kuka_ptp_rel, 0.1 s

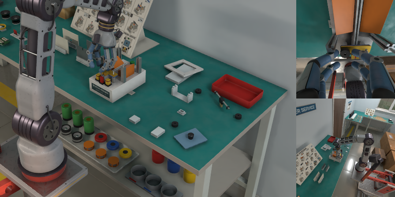R joints -8 6 113 2 77 98, 679 60 118, -26 -1 -97, 0 -100 1, 30, tips 18 -24 147, 18 23 146, -18 23 146, -18 -23 146. Torso joints 156. Base. Camera -389 -1053 1100, 62 51 -59, 64 -76 2

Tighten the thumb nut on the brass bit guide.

PTP_REL {A1 -0.34, A2 0.01, A3 -0.09, A4 -0.73, A5 0.08, A6 -3.26}
GRIP(30.5)
